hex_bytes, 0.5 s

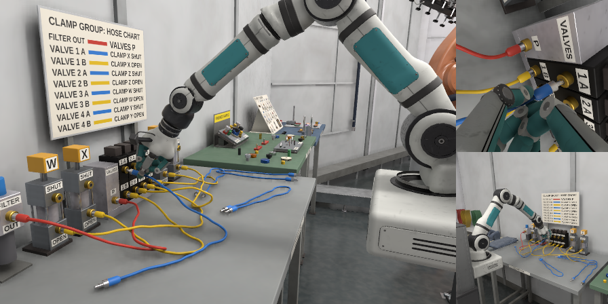R -240 268 940, -54 82 19, 8 -18 98, 16, tips 0 -10 148, -20 6 93, 16 22 146, -6 9 147, 12 4 125. Base. Camera 393, 0 22 98, 100 -1 0

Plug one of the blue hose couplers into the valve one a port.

80A8097EA8227A97F3FE9800800800800800800800800800800800800800800800800800800
